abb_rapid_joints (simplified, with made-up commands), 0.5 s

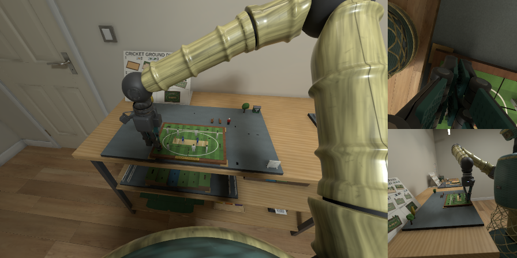R joints 127 16 65 116 -61 -65 10, 552 102 82, 0 0 -100, 97 -25 0, 2. Torso joints 506. Base. Head -7 42. Camera 133 -11 511, 74 -9 -67, -12 -99 0
MoveAbsJ [127.4,16.3,64.8,116.3,-60.8,-65.1,9.5], v10, fine, tool0;
g_MoveTo 2.3;
Set_torso [506.1];
Set_base [0.0,0.0,0.0];
Set_head [-7.0,42.0];

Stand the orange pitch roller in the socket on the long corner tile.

MoveAbsJ [126.6,15.8,64.7,116.1,-61.6,-64.7,9.7], v20, fine, tool0;
g_MoveTo 0.2;
Set_head [-6.9,42.0];
